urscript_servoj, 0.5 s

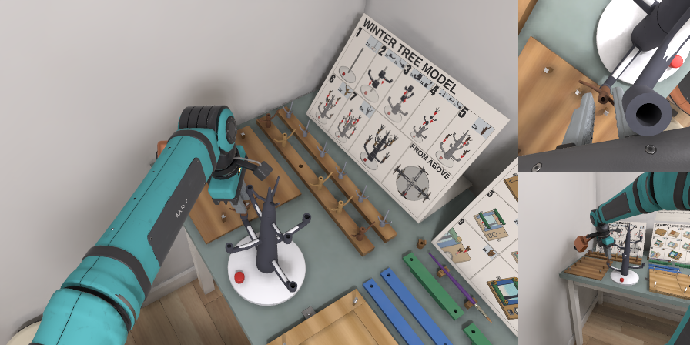R joints 16 -10 114 -14 75 -91, 519 -191 116, -5 -24 -97, -98 20 0, 23. Base. Camera 16 -215 925, 58 -1 -81, -2 -100 0
servoj([0.2874, -0.1702, 1.9900, -0.2522, 1.3057, -1.5963])
rq_move(203)
set_base([0.000, 0.000, 0.0000])

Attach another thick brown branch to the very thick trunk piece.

servoj([0.2501, -0.1077, 1.9005, -0.2744, 1.3214, -1.6622])
rq_move(196)
